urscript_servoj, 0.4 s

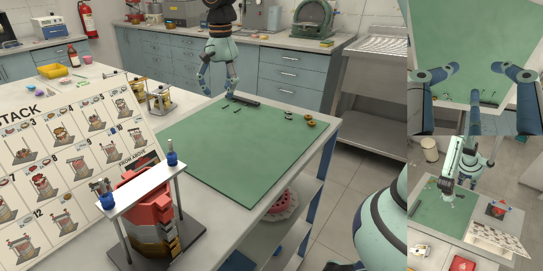R joints -6 16 91 0 66 22, 489 49 193, -1 1 -100, 96 -29 -1, 62, tips 0 -39 147, 34 20 146, -34 19 147. Torso joints 280. Base. Camera 49 588 476, 59 -61 -53, -74 -67 -5
servoj([-0.0988, 0.2853, 1.5804, -0.0079, 1.1500, 0.3920])
rq_move(144)
set_thumb([0.000, -0.039, 0.147])
set_index([0.034, 0.020, 0.146])
set_middle([-0.034, 0.019, 0.147])
set_torso([0.280])
set_base([0.000, 0.000, 0.0000])

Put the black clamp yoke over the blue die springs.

servoj([0.0734, 0.4047, 1.4784, 0.0086, 1.1300, 0.5911])
set_thumb([0.000, -0.039, 0.146])
set_middle([-0.034, 0.020, 0.147])
set_base([0.000, 0.000, -0.0001])
